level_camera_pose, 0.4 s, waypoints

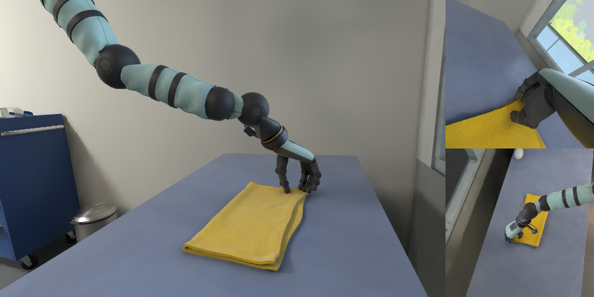R 171 233 607, 0 100 0, 97 0 26, 27, tips 15 26 124, 22 68 125, 5 68 125, -13 68 122, -33 69 110. Base. Camera 993, -1 19 98, 100 7 0
R543558402500600500597500526027t500500500i500500500m500500500r500500500l500500500 B500500500

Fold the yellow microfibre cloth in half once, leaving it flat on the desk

R542552402500600500597500526038t500493500i501506500m500507500r499506500l499506500
